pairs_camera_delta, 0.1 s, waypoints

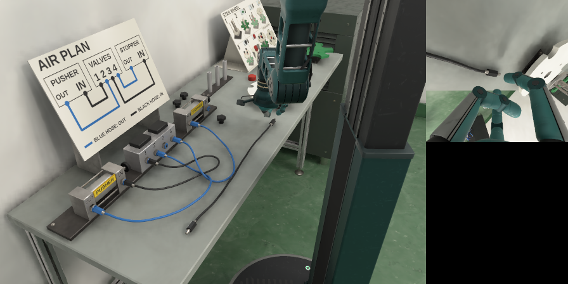R 212 -102 1332, 27 43 86, 37 -87 32, 35, tips 0 29 106, 20 12 152, -20 12 153. Base. Camera 1534, -3 -83 -56

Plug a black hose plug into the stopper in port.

position x=+2 y=+20 z=+11 rotation rx=-0.1 ry=-0.2 rz=-0.1 grip=+1 thumb thumb_x=+0 thumb_y=+0 thumb_z=-1 index index_x=+1 index_y=+1 index_z=-1 middle middle_x=-1 middle_y=+1 middle_z=-1 | base forward=+0 left=+0 turn_left=+0.0
